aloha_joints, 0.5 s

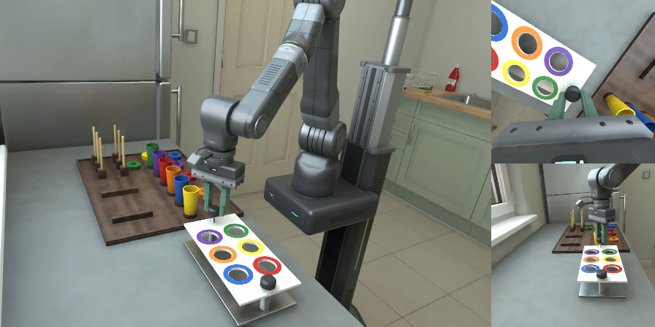R joints -27 33 94 0 53 -8, 492 143 94, 0 0 -100, 57 -82 0, 29. Torso joints 455. Base. Camera 836 800 523, -49 -78 -39, -86 50 9
[-0.463, 0.572, 1.642, 0.002, 0.927, -0.148, 0.26, 0.455, 0.000, 0.000, 0.000]

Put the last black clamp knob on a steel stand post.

[-0.463, 0.584, 1.648, 0.002, 0.907, -0.147, 0.00, 0.455, 0.000, 0.000, 0.000]
